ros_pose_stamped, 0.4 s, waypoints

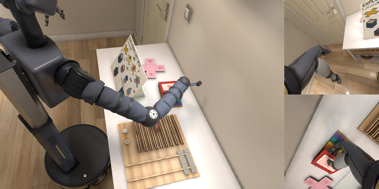R 620 -402 65, 57 63 -53, -32 -42 -85, 15, tips 15 32 124, 24 62 125, 7 62 126, -10 41 63, -22 40 56. L 317 374 342, 0 0 -100, -100 0 0, 96, tips 15 12 123, 21 -106 124, 4 -106 125, -13 -107 122, -28 -104 102. Base. Camera -168 -729 1002, 50 38 -78, 66 -75 6
right_pose: {position: {x: 0.6199, y: -0.4016, z: 0.0648}, orientation: {x: -0.822, y: 0.295, z: -0.184, w: 0.451}}
right_gripper: {position: 0.0152}
right_thumb: {thumb_x: 0.0153, thumb_y: 0.0319, thumb_z: 0.1242}
right_index: {index_x: 0.0237, index_y: 0.0620, index_z: 0.1249}
right_middle: {middle_x: 0.0066, middle_y: 0.0621, middle_z: 0.1256}
right_ring: {ring_x: -0.0098, ring_y: 0.0411, ring_z: 0.0634}
right_little: {little_x: -0.0217, little_y: 0.0397, little_z: 0.0560}
left_pose: {position: {x: 0.3172, y: 0.3741, z: 0.3422}, orientation: {x: -0.707, y: 0.707, z: 0.000, w: 0.000}}
left_gripper: {position: 0.0960}
left_thumb: {thumb_x: 0.0150, thumb_y: 0.0120, thumb_z: 0.1231}
left_index: {index_x: 0.0211, index_y: -0.1057, index_z: 0.1242}
left_middle: {middle_x: 0.0040, middle_y: -0.1062, middle_z: 0.1253}
left_ring: {ring_x: -0.0126, ring_y: -0.1069, ring_z: 0.1215}
left_little: {little_x: -0.0281, little_y: -0.1044, little_z: 0.1022}
base: {forward: 0.0000, left: 0.0000, turn_left: 0.000}

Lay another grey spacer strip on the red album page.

right_pose: {position: {x: 0.6057, y: -0.4182, z: 0.0718}, orientation: {x: -0.854, y: 0.307, z: -0.158, w: 0.390}}
right_gripper: {position: 0.0148}
right_thumb: {thumb_x: 0.0153, thumb_y: 0.0317, thumb_z: 0.1242}
right_index: {index_x: 0.0237, index_y: 0.0620, index_z: 0.1248}
right_middle: {middle_x: 0.0066, middle_y: 0.0625, middle_z: 0.1248}
right_ring: {ring_x: -0.0098, ring_y: 0.0411, ring_z: 0.0654}
right_little: {little_x: -0.0216, little_y: 0.0397, little_z: 0.0590}
left_pose: {position: {x: 0.3168, y: 0.3741, z: 0.3422}, orientation: {x: -0.707, y: 0.707, z: 0.000, w: 0.000}}
base: {forward: 0.0000, left: -0.0001, turn_left: 0.000}
